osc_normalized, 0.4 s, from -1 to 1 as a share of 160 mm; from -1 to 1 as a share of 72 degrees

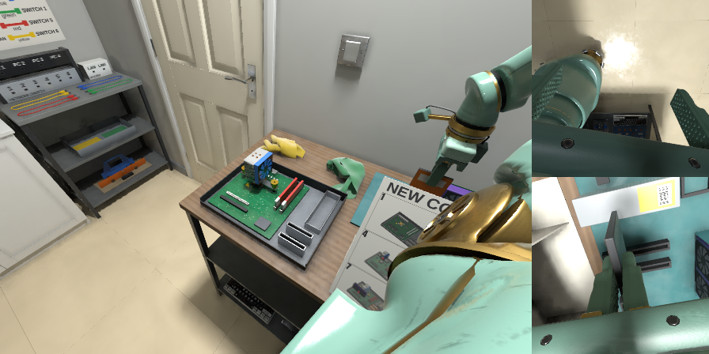R 154 -605 203, 0 0 -100, 23 -97 0, 6. L 221 519 218, 1 0 -100, 100 0 1, 110. Base. Head -41 43. Camera 125 -55 567, 55 -48 -68, -66 -75 0

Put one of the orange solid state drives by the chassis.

[0.303, 0.080, -0.003, 0.000, 0.000, 0.000, 1.00, 0.000, 0.000, 0.000, 0.000, 0.000, 0.000, -1.00, 0.000, 0.000, 0.000, 0.000, 0.000]
